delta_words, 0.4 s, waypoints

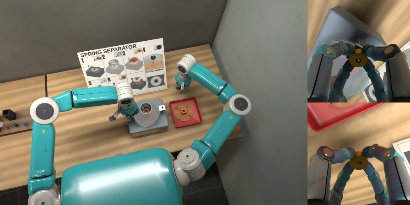R 140 1159 603, 0 100 0, -57 0 82, 20, tips 0 -16 122, 16 0 123, 0 17 123, -17 0 123. L -123 1084 421, 0 100 0, -100 0 -3, 20, tips 0 16 123, 16 0 122, 0 -17 122, -17 0 122. Base. Camera 1246, -1 92 40, 100 1 0

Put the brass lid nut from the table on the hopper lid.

R left 12 up 53 near 17 ccw 8 close 15t500514492i475500485m500476486r524500486 L right 1 near 1 tipaway 0 close 15t500479488i472500482m501530478r528501482 B500500500
